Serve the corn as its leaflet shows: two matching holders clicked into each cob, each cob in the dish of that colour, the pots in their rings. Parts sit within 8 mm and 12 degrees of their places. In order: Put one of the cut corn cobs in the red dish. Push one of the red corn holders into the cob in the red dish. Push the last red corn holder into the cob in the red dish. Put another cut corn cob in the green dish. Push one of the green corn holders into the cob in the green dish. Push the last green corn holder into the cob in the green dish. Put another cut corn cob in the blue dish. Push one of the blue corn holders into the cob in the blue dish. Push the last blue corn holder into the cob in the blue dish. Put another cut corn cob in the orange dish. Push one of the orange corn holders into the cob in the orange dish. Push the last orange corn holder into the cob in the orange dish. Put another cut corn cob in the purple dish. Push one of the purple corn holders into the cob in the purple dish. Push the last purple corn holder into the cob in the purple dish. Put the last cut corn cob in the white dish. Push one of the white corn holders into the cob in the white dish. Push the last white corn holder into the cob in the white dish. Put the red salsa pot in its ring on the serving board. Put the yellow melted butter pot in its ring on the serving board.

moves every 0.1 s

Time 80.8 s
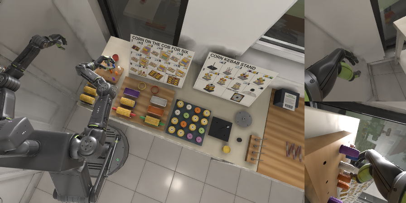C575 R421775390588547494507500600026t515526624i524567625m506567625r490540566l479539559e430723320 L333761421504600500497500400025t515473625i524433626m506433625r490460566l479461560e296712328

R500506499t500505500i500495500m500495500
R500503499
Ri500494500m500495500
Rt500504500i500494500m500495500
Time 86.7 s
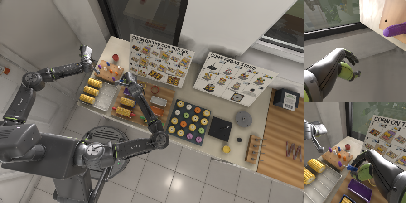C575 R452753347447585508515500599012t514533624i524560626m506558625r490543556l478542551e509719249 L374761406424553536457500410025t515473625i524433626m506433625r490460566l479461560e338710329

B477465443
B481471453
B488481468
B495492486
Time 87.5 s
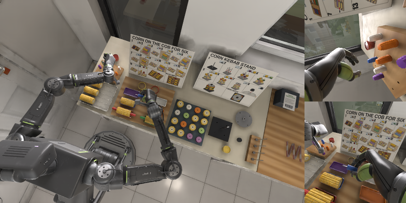C575 R478753325449584516529500596012t514533624i524560626m506558625r490543556l478542551e521719220 L410761394430553547444500417025t515473625i524433626m506433625r490460566l479461560e364710323

hold
Rt502508497i499495498m500498499
hold
Rm500497499
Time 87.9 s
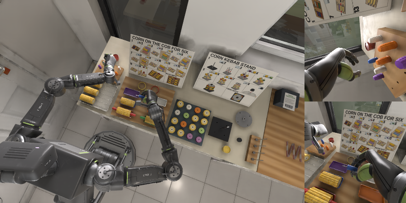C575 R479753324448584516529500596012t514533624i524560626m506559625r490543556l478542551e521719220 L411761393430553547444500417025t515473625i524433626m506433625r490460566l479461560e364710323

hold
L499501499
L499511502
L499523505
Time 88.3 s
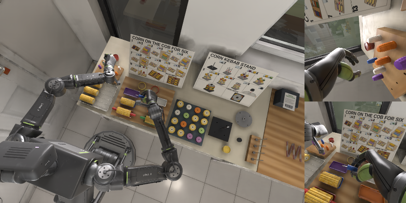C575 R479753324448584516529500596012t514533624i524560626m506559625r490543556l478542551e521719220 L410763394429553547444500417025t515473625i524433626m506433625r490460566l479461560e365711323

L499528504
L499525501
L499519499
L499514499
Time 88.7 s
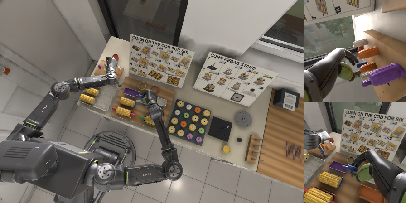C575 R479753324448584516529500596012t514533624i524560626m506559625r490543556l478542551e521719220 L411774395429553547444500417025t515473625i524433626m506433625r490460566l479461560e368718320

L498509499
L499506499t500493500i500506500m500505500
L499503500
Lt500493500i500506500m500505500
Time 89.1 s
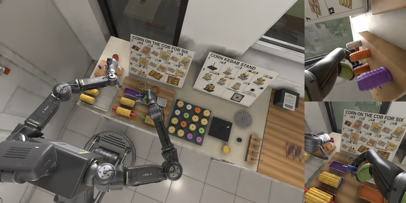C575 R479753324448584516529500596012t514533624i524560626m506559625r490543556l478542551e521719220 L410777395429553547444500417017t515468625i524437626m506436625r490460566l479461560e369721319

Lt500494500i500501500m500505500
Lt500499499m500505500
Lm500505500
L499500499t500494498i499505499m500501499
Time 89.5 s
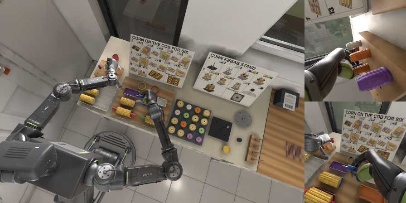C575 R479753324448584516529500596012t514533624i524560626m506559625r490543556l478542551e521719220 L410777395430553547444500417014t515467625i524437626m506441626r490460566l479461560e369721319

Lt501488497i499507498m500502498r500500498l500500498
Lt501483495i499509497m500504497r500500497l501500497
Lt502487497i499508498
R498500498 L498498499r500500497l501499497
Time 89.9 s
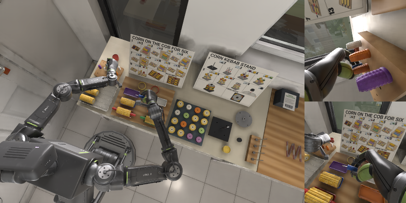C575 R479753324448584516529500596012t514533624i524560626m506559625r490543556l478542551e521719220 L411778395430553547444500417011t514465624i524438626m506440625r490460564l479461557e369721319

R496509490 L498493499t502487496r500500497
R493517482 L498485499t501488496l500500498
R492519479 L498474499t501490497m499504499r500500497l500500498
R492516481 L498466499l500500498e492478506
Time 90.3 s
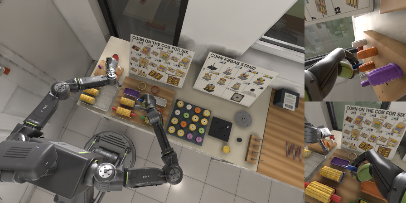C575 R477759318448584516529500596012t514533624i524560626m506559625r490543556l478542551e521719214 L410772395430553547444500417011t515465625i524438626m506440625r490460560l479460554e367717321

R494511487 L499463497499500498500m500504498r500499497l500499498e492475507
R497506494 L500465493497499495500i499507498l500499498
R498503498 L502473486495499491500
L502482481493498487500r500499498l500499499
